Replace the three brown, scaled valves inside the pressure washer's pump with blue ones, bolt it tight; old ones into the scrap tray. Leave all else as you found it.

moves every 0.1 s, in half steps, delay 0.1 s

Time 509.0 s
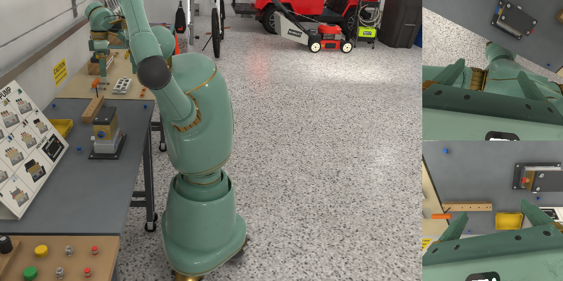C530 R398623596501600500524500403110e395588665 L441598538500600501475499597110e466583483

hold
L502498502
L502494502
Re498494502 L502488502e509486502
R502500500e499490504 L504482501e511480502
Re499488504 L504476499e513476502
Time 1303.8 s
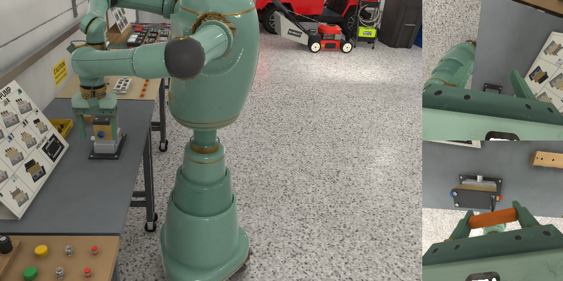C530 R404626562500600500466500594079e400555633 L426630472499600500400499495077e489559439

R502498500500508500500
R502498500500506500500
R500500500500506500500
R500500500500506500500
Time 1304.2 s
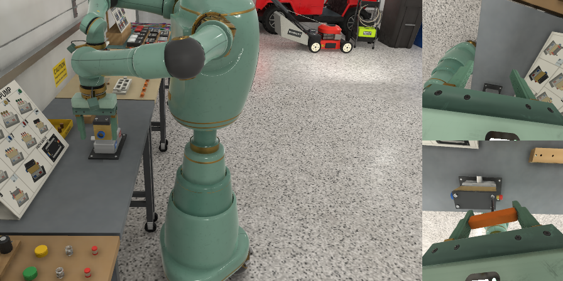C530 R404626562500600500471500596079e400555633 L426630472499600500400499495077e489559439

R500500500500506500500
R500500500500508500500
R502498500500508502500
R502498502498506502500
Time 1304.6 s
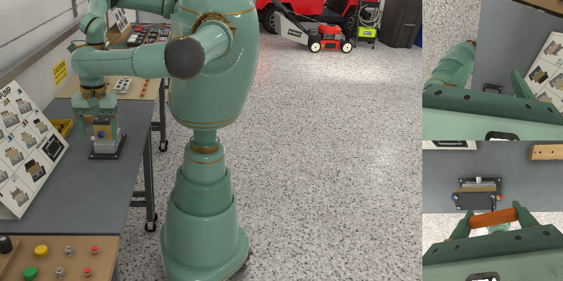C530 R404626562500600500477500597079e400556633 L426630472499600500400499495077e489559439

R500498502498506500500
R502500500500506500500
R502500500
hold
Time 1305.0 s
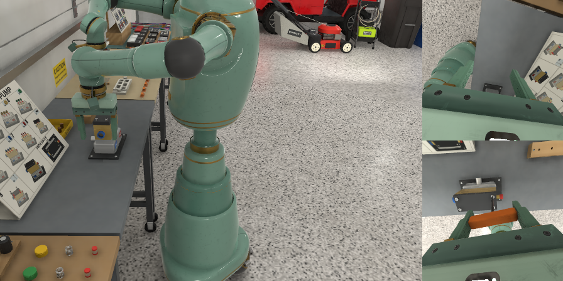C530 R404626562499600499481500598079e400556633 L426630472499600500400499495077e489559439

hold
hold
R498496502500512498500
R498494502500524498500
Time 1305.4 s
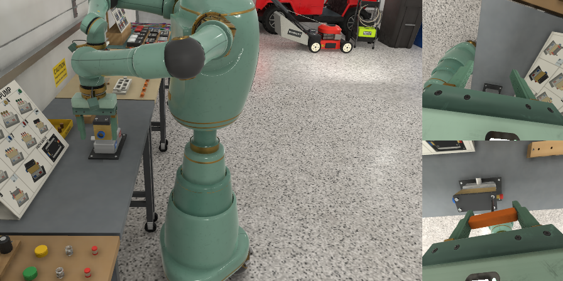C530 R404626562499600500483500599079e400556633 L426630472499600500400499495077e489559439

R500496502500528500500
R501498504500528500500
R502498502502522500500
R502498500502516500500
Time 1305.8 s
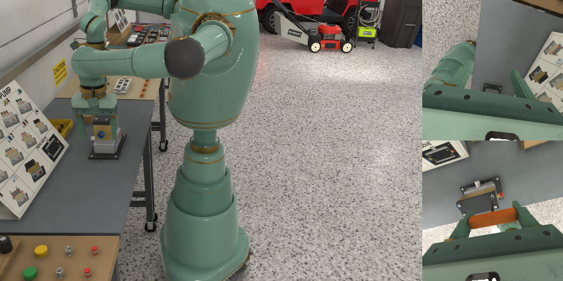C530 R403625562500600500504500600079e400557634 L426630472499600500400499495077e489559439

hold
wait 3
R500500500
hold
R500502502
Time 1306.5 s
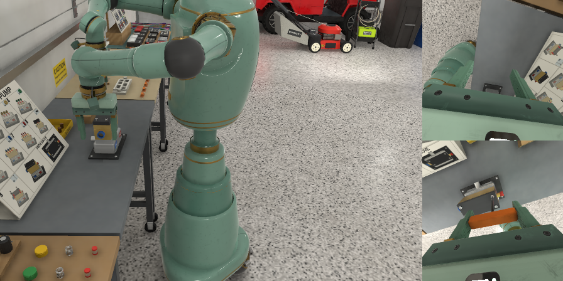C530 R403625562500600500509500600079e400557633 L426630472499600500400499495077e489559439

hold
hold
R500502500
R500504500
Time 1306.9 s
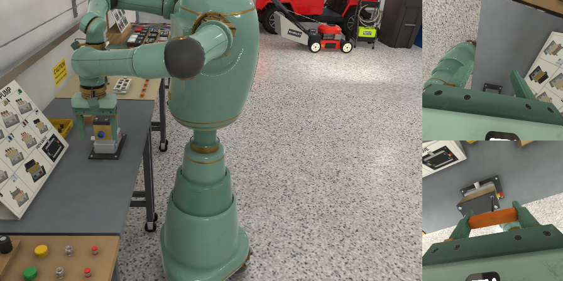C530 R403626562500600500508500600079e400557633 L426630472499600500400499495077e489559439

R500506500
R500506500
R500508502
R498506502
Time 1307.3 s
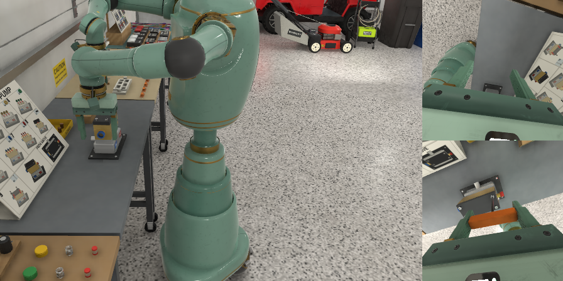C530 R404627562500600500508500600079e400558633 L427630472499600500400499495077e489559439

R500500500
hold
hold
hold
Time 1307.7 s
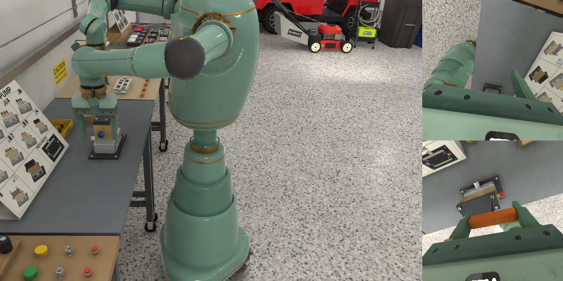C530 R404627562500600500508500600079e400558633 L426630472499600500400499495077e489559439

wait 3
R499502504498504500500
R501504504498506502500
R500506502500508502500
R498506500502508500500
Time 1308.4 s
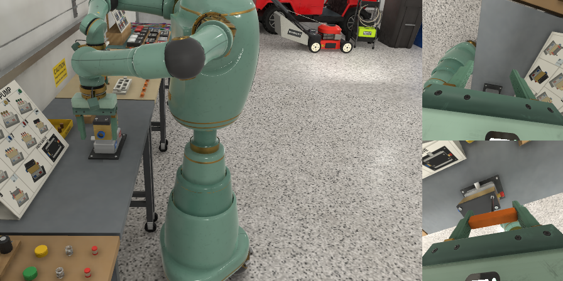C530 R404627562500600499511501599079e400558634 L427630472499600500400499495077e489559439

R498506500502506500500
R498508502500506500500
R500508502500508502500
R500506502500508502500
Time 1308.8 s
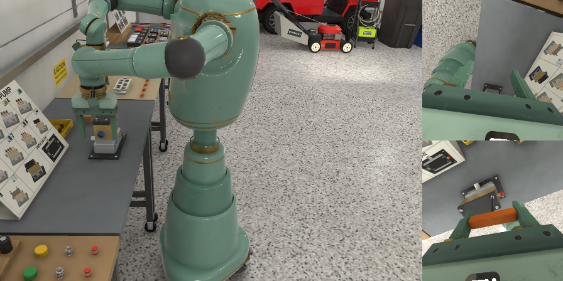C530 R404627562500600500516500599079e400558634 L427630472499600500400499495077e489559439

R498506500502508500500
R498508500502508500500
R500508502500506502500
R500506502500506502500
